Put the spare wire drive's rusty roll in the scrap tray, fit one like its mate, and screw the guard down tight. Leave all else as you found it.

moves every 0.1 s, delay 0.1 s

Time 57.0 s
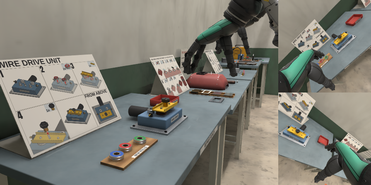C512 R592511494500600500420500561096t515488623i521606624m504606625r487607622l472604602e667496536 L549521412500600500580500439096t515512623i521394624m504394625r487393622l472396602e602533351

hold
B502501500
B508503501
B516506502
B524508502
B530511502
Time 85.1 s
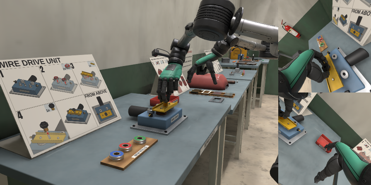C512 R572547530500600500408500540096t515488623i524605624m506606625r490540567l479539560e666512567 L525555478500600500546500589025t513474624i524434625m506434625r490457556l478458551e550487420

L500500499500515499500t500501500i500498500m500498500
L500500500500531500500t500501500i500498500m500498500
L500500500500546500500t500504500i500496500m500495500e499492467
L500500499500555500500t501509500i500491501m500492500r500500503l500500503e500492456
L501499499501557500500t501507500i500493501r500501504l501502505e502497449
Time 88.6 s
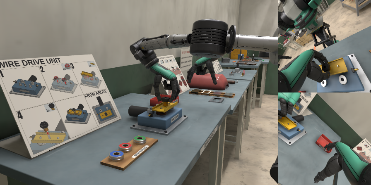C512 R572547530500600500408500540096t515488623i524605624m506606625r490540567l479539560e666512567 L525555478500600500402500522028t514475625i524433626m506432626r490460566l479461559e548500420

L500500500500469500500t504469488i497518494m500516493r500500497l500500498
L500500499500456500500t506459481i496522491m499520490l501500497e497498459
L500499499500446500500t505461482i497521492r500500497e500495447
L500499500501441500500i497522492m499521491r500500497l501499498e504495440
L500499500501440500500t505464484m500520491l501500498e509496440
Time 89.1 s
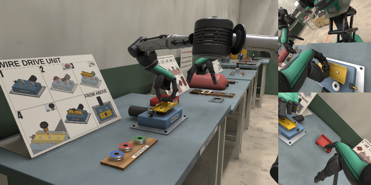C512 R572547530500600500408500540096t515488623i524605624m506606625r490540567l479539560e666511567 L525555478500600499408499460024t515473624i524434625m506433625r490460562l479461557e547500404

L500499500501441500500t505468487i496519494m500517493r500500497l500500498e512495446
L499499499501443501500t505472490i497516495m499515494l500500498e514493454
L499500499501449501500t504476492i497514496m499513495r500499497l500500498e514493464
L499499500501454500500t504479493i498513496m499512496l500499498
L500500499500457500500t504481494i498512496m500511496r500499498l500499498
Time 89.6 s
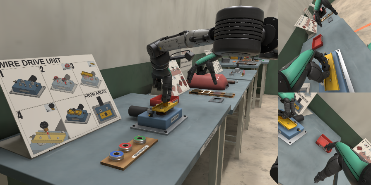C512 R573547530500600500408500540096t515488623i524605624m506606625r490540567l479539560e666512567 L525555478500600499487499401024t514473624i525435626m506433625r490459559l479460553e552497379

L500500499500458500500t503482495i498511497m500510497
L500500500500459500500t503482495m500511496r499499499l500499499e501503496
L500500499500458500500t503478493i497513496m500512495e497508502
L500500499499454500500t503477493r500499499
L500500499499449500500t504473491i497515495m499514495r500499499
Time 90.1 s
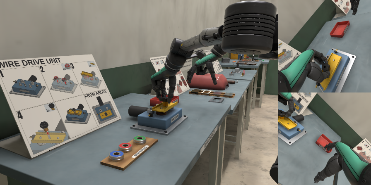C512 R573547530500600500408500540096t515488623i524605624m506606625r490540567l479539560e666513567 L525555478501600501559500419025t515474624i525435626m506434625r490458556l478459551e554496375

L500500499499445501500t504470489i497516494m499515494
L500500499499442500500i497517494
L500500499499440500500e489488556
L500500499499439500500e493490559
L500500499499439500500t504472490i497515495m500513495e496497557
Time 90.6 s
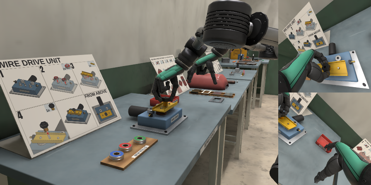C512 R572547530500600500408500540096t515488623i524605624m506606625r490540567l479539560e666512567 L525555478501600501600500493024t515474624i524435625m506434625r490457556l478459551e549492394

L500500499499440500500t504473491m500512495e501495554
L500500500499448500500t503475492i497513496m500511496e505488545
L500500500499461500500t503477493i498512496e507488532
L500500499500477500500t503478493m500510496e504494518
Lt503479494i498511497
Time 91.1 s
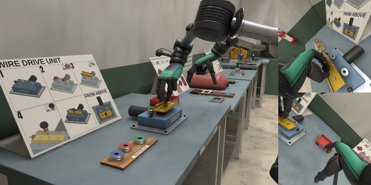C512 R572547530500600500408500540096t515488623i524605624m506606625r490540567l479539560e666512567 L525555478500600500553500585024t514474624i524435625m506434625r490457556l478459551e550488418

L500500499500498500500t503480494
Lt504479494
Lt503480494m500509497
Lt501490498i499505499m500504499
L500500500500501500500t499500500i501500500m500501500
L500500500500506500500t500501500i500499500m500499500
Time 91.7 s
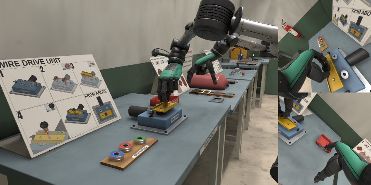C512 R572547530500600500408500540096t515488623i524605624m506606625r490540567l479539560e666512567 L525555478500600500546500589025t515475624i525435626m506434625r490457556l478459551e550487420

L501500500500513500500t500501500i500498500m500498500
L500500500500527500500t500502500i499498500m500498500
L500500500500542500500t500503500i500497500m500497500e499492470
L500499499500552500500t500508500i499490500m500492500r500502503l501502502e500491459
L500499499501555500500t500506500m500492500r500502506l500502505e501496452
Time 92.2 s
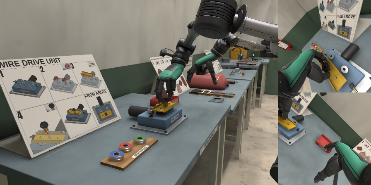C512 R572547530500600500408500540096t515488623i524605624m506606625r490540567l479539560e666512567 L525555478500600500576500565032t515478624i525432626m506431626r490457556l478459551e550485413

L500499500501556500500i499494500r500501505l501502505e503502448
L501500500500556500500r500500503l500500502e505508447
L501500500500555500500r500500502l500500502e508513448
L500498500501555500500t500499500r500500502e510515452
L500500499501553499500r500500502e510517460
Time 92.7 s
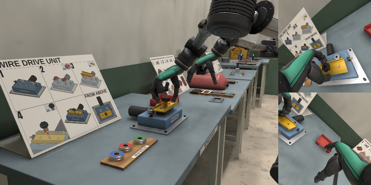C512 R572546530500600500408500540096t515488623i524605624m506606625r490540567l479539560e666512567 L525555478500600499596500471046t515484624i524423626m506423626r490459562l478461556e552486387

L499497499501548500500r500500502l500500502
L499501499501545500500r500500502
L499499501501543499500r500500502
L498499500501541499500l501500501
Re501500500 L499499500501542499500e494520505
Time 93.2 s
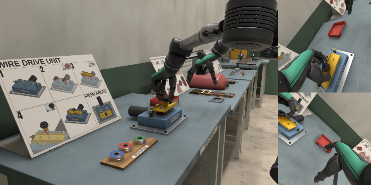C512 R572547530500600500408500540096t515488623i524605624m506606625r490540567l479539560e666512567 L525555478500600499539499408045t515483624i524423626m506423626r490459565l478461559e555493375

L499499500501545499500e491525512
L499500500500548499500
L500500500500551499500
L500500501500554499500
L501500501500556499500e488504551
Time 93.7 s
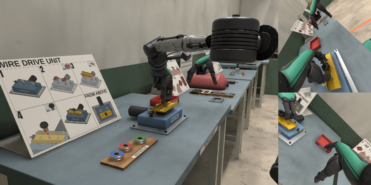C512 R572547529500600500408500540096t515488623i524605624m506606625r490540567l479539560e666512567 L525555478499600499467499406045t515483624i524423626m506423626r490459566l479461559e550502383

L501499501500556499500e491501556
L501499501500556499500e495498558
L501500500499553500500e499497556
L500499501499543500500e502496544
L501498500499530500500
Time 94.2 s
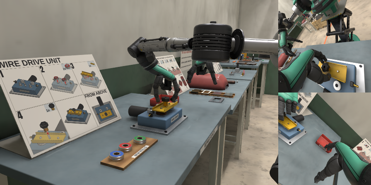C512 R572547530500600500408500540096t515488623i524605624m506606625r490540567l479539560e666512567 L525555478500600501401500485045t515483624i524423626m506423626r490459566l479461559e546503410

L501501499498516500500
hold
hold
hold
L500499500500499500500t500496500i500505500m500504500
